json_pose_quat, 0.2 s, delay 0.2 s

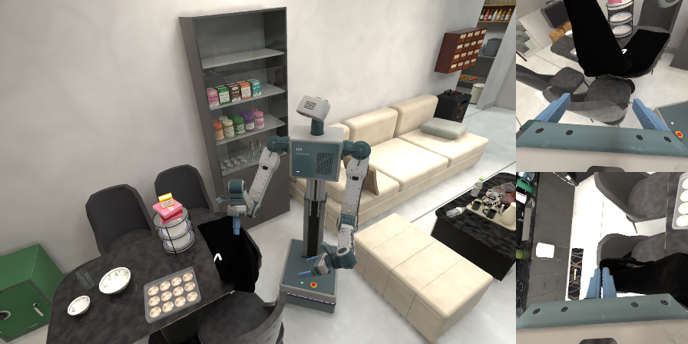R 678 -290 1279, 64 14 -76, -48 -70 -53, 3. L 665 27 1100, 1 -83 -56, -94 19 -29, 110. Camera 1448 114 2162, -79 -28 -55, -29 96 -8
{"right": {"position": [0.678, -0.290, 1.279], "rotation": [0.189, -0.876, 0.336, -0.290], "gripper": 0.003}, "left": {"position": [0.665, 0.027, 1.100], "rotation": [0.265, 0.507, -0.724, 0.384], "gripper": 0.110}}

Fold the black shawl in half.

{"right": {"position": [0.693, -0.251, 1.300], "rotation": [0.212, -0.869, 0.331, -0.301], "gripper": 0.000}, "left": {"position": [0.665, 0.028, 1.099], "rotation": [0.265, 0.507, -0.724, 0.385]}}
